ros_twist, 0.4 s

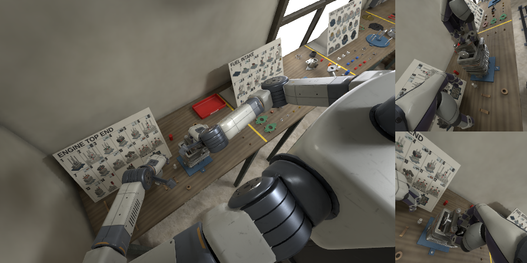R 418 121 228, 0 0 -100, 99 -16 0, 15, tips 23 25 125, 21 68 125, 7 44 74, -10 40 66, -21 39 60. L 417 296 169, 0 0 -100, -67 74 0, 81, tips 15 2 124, 24 -95 125, 6 -95 125, -10 -40 66, -22 -39 59. Base. Camera 88 344 950, 44 -31 -84, -58 -82 0

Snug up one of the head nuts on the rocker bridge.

right_twist: {linear: {x: 0.000, y: -0.005, z: 0.049}, angular: {x: 0.00, y: -0.01, z: 0.21}}
right_gripper: {position: 0.016}
right_thumb: {thumb_x: 0.000, thumb_y: 0.000, thumb_z: 0.000}
right_index: {index_x: 0.000, index_y: 0.000, index_z: 0.000}
right_middle: {middle_x: 0.000, middle_y: 0.000, middle_z: 0.000}
right_ring: {ring_x: 0.000, ring_y: 0.000, ring_z: 0.000}
right_little: {little_x: 0.000, little_y: 0.000, little_z: 0.000}
left_twist: {linear: {x: 0.000, y: 0.000, z: 0.000}, angular: {x: 0.00, y: 0.00, z: 0.00}}
left_gripper: {position: 0.082}
left_thumb: {thumb_x: 0.000, thumb_y: 0.000, thumb_z: 0.000}
left_index: {index_x: 0.000, index_y: 0.000, index_z: 0.000}
left_middle: {middle_x: 0.000, middle_y: 0.000, middle_z: 0.000}
left_ring: {ring_x: 0.000, ring_y: 0.000, ring_z: 0.000}
left_little: {little_x: 0.000, little_y: 0.000, little_z: 0.000}
cmd_vel: {linear: {x: 0.000, y: 0.000}, angular: {z: 0.000}}
